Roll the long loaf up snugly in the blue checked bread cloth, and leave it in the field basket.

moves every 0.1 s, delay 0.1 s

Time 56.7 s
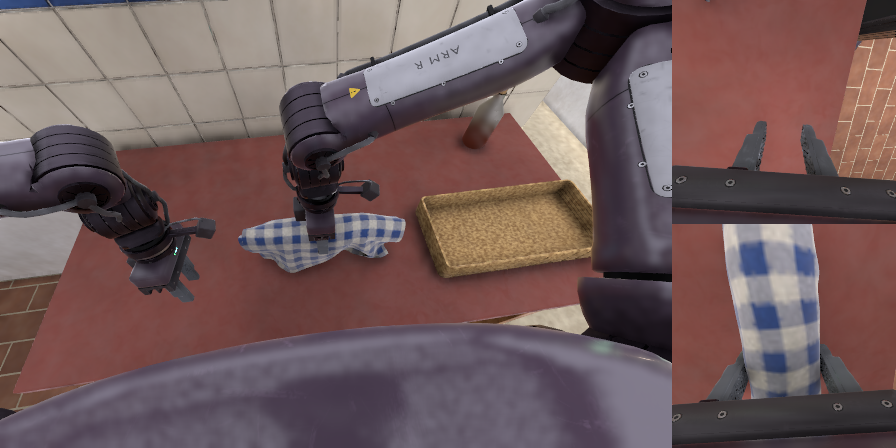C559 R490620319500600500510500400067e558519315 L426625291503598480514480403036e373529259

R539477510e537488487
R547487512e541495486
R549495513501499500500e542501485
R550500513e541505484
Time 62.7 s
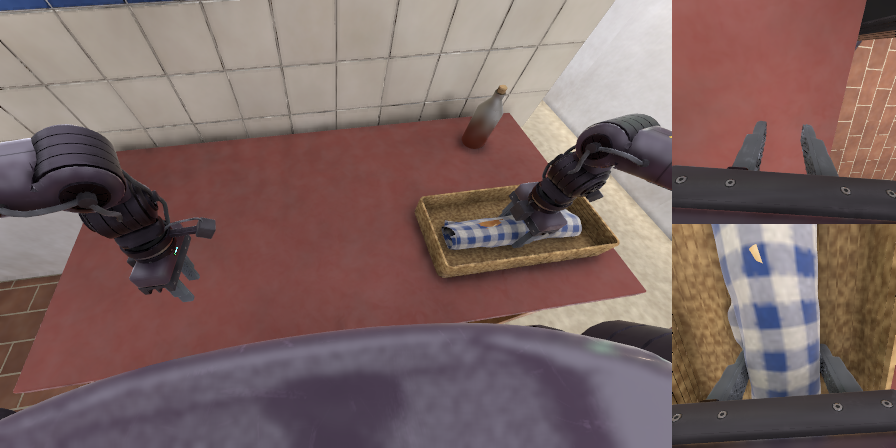C559 R606644333500600500515500401067e624547266 L425625291503598480514480403036e372529259

hold
hold
R500499499500500500520
hold
hold
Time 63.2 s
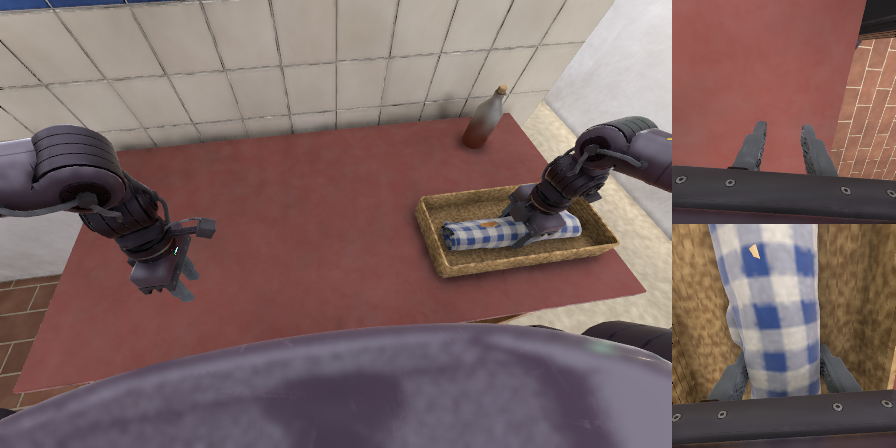C559 R606644332500600500515500401067e624547266 L425625291503598480514480403036e372529259

hold
hold
hold
hold
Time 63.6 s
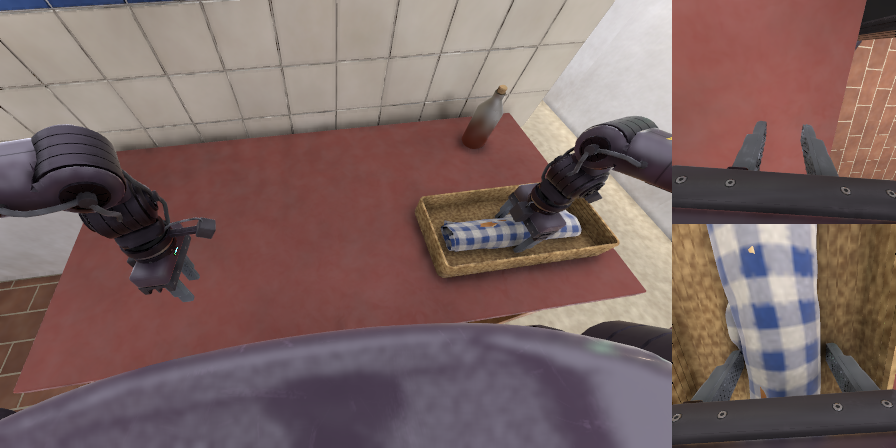C559 R606644332500600500515500401087e624547266 L425625291503598480514480403036e373529259

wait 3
R499496499
R499490499501500500500
R499482499503500500500
R500473500505500500500
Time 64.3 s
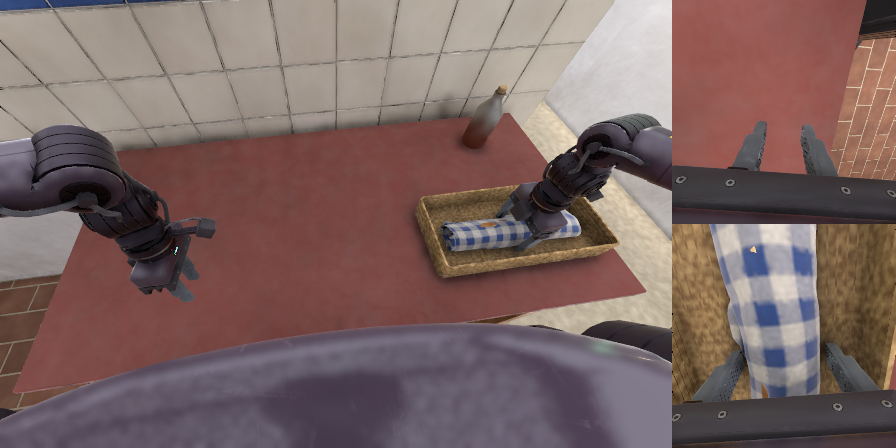C559 R606642332500600501515501401087e624547265 L425625291503598480514480403036e373529259

R498468499506500501500
R495466498506500501500
R489464495508500501500
R482461491511500502500e503508471
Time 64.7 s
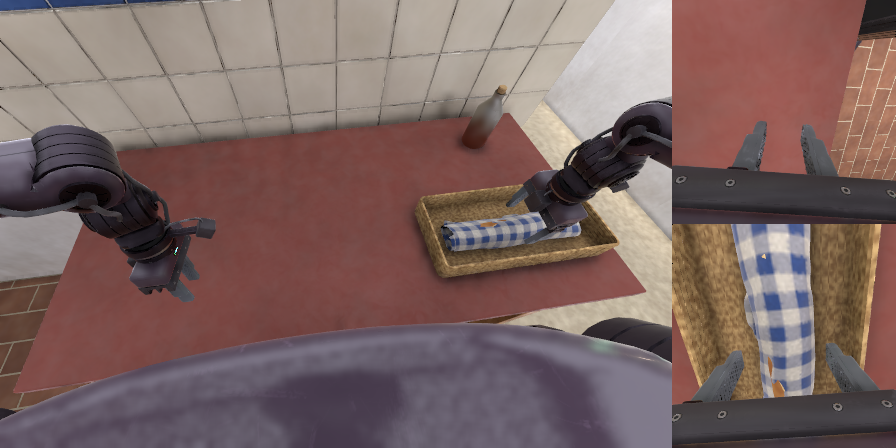C559 R605629332499600509515509402087e626550256 L425625291503598480514480403036e372529260

R479460489513500502500e502503467
R480463488512500502500e500500471
R484470490510500501500e499500478
R489480494507500501500e499499485
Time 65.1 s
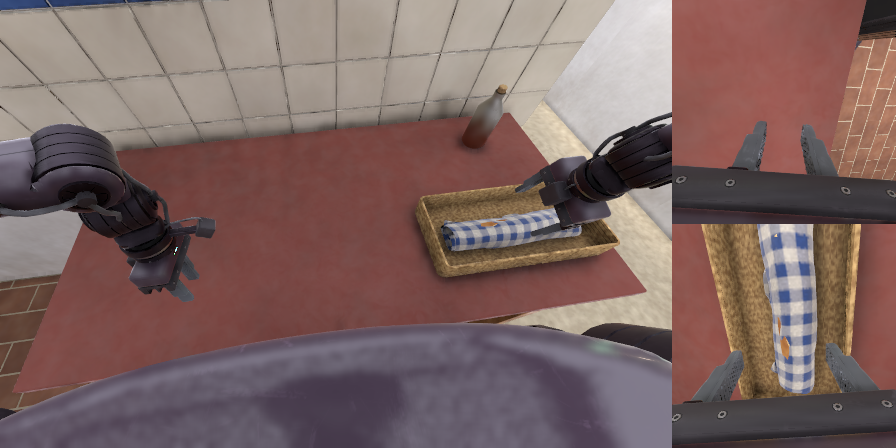C559 R597612328496596528514528405087e626553242 L425625291503598480514480403036e373529260

R494490497503500501500e499501495
Re500502501
hold
hold
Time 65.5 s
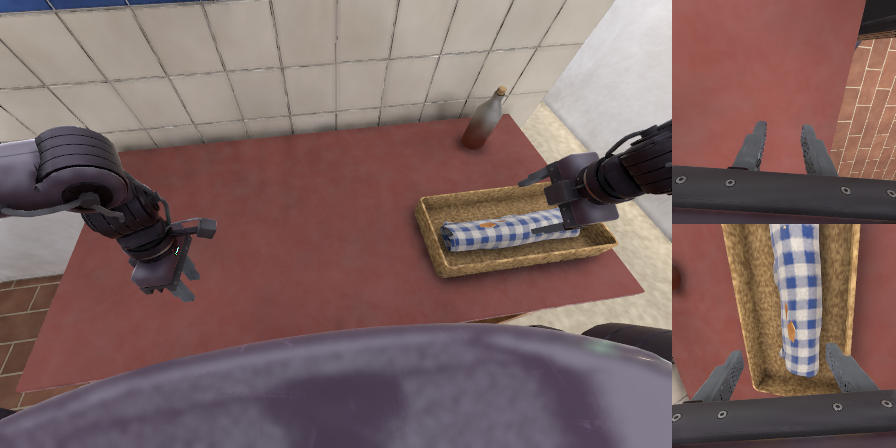C559 R594607327496594534514534407087e626554238 L425626291503598480514480403036e373529260

hold
hold
hold
hold
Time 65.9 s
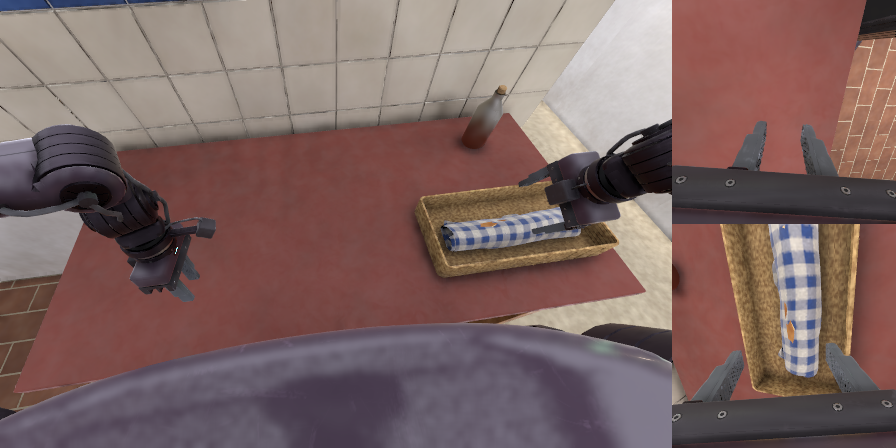C559 R594607327495594534514534407087e626554238 L425625291503598480514480403036e373529260

R499499499
hold
hold
hold
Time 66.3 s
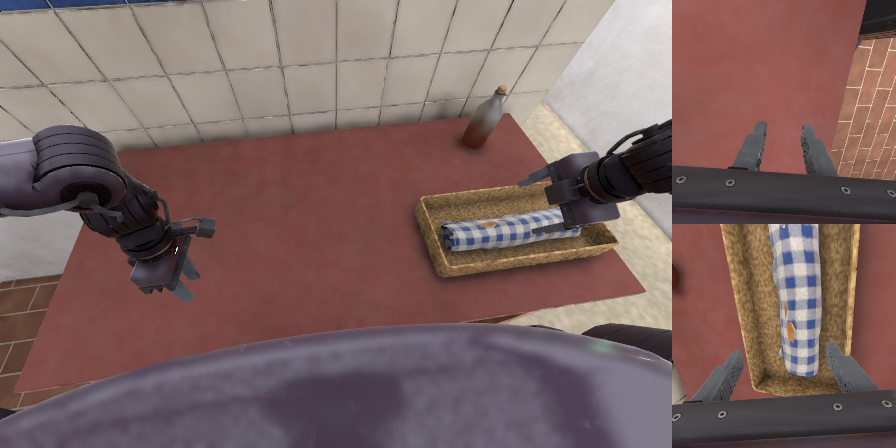C559 R594607327495594533514534407087e626554238 L425625291503598480514480403036e373529260

hold
hold
hold
hold
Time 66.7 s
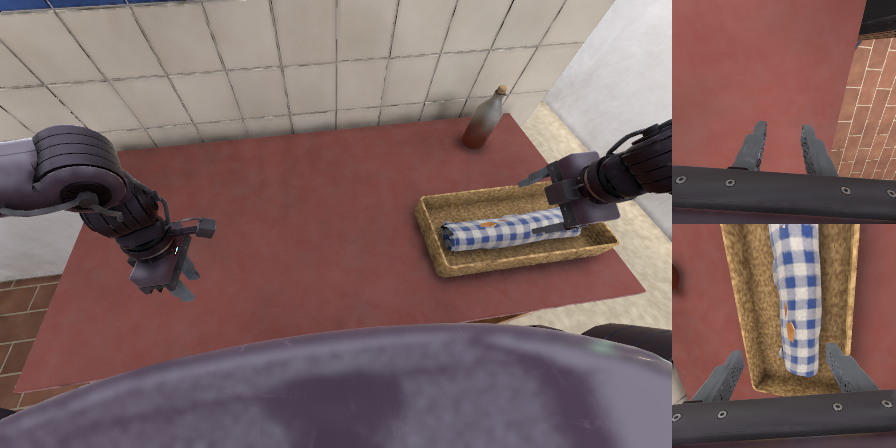C559 R594607327495594533514534407087e626554238 L425625291503598480514480403036e373529260

done
